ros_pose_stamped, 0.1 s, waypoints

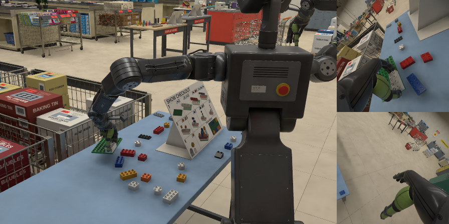R 479 -248 495, 0 0 -100, 100 0 0, 96, tips 15 -12 123, 21 106 124, 4 106 125, -13 107 122, -28 104 102. L 138 600 79, 0 0 -100, -99 12 0, 57, tips 15 -11 124, 24 -83 125, 7 -83 125, -10 -43 56, -22 -41 51. Base. Camera -1218 340 748, 94 1 -35, 2 -100 2
right_pose: {position: {x: 0.4787, y: -0.2479, z: 0.4948}, orientation: {x: -0.707, y: -0.707, z: 0.001, w: 0.001}}
right_gripper: {position: 0.0960}
right_thumb: {thumb_x: 0.0149, thumb_y: -0.0119, thumb_z: 0.1231}
right_index: {index_x: 0.0211, index_y: 0.1056, index_z: 0.1242}
right_middle: {middle_x: 0.0039, middle_y: 0.1062, middle_z: 0.1253}
right_ring: {ring_x: -0.0125, ring_y: 0.1067, ring_z: 0.1216}
right_little: {little_x: -0.0281, little_y: 0.1044, little_z: 0.1022}
left_pose: {position: {x: 0.1381, y: 0.6000, z: 0.0790}, orientation: {x: 0.662, y: -0.750, z: -0.001, w: 0.000}}
left_gripper: {position: 0.0574}
left_thumb: {thumb_x: 0.0152, thumb_y: -0.0107, thumb_z: 0.1244}
left_index: {index_x: 0.0237, index_y: -0.0830, index_z: 0.1252}
left_middle: {middle_x: 0.0066, middle_y: -0.0832, middle_z: 0.1253}
left_ring: {ring_x: -0.0103, ring_y: -0.0427, ring_z: 0.0556}
left_little: {little_x: -0.0218, little_y: -0.0415, little_z: 0.0512}
base: {forward: 0.0000, left: 0.0000, turn_left: 0.000}

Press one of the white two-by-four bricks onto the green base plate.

right_pose: {position: {x: 0.4799, y: -0.2476, z: 0.4948}, orientation: {x: -0.707, y: -0.707, z: 0.000, w: 0.000}}
left_pose: {position: {x: 0.0806, y: 0.6220, z: 0.0784}, orientation: {x: 0.684, y: -0.729, z: -0.001, w: 0.000}}
left_gripper: {position: 0.0427}
left_thumb: {thumb_x: 0.0180, thumb_y: -0.0480, thumb_z: 0.1154}
left_index: {index_x: 0.0221, index_y: -0.0649, index_z: 0.1231}
left_middle: {middle_x: 0.0054, middle_y: -0.0650, middle_z: 0.1205}
left_ring: {ring_x: -0.0106, ring_y: -0.0422, ring_z: 0.0558}
left_little: {little_x: -0.0211, little_y: -0.0406, little_z: 0.0521}
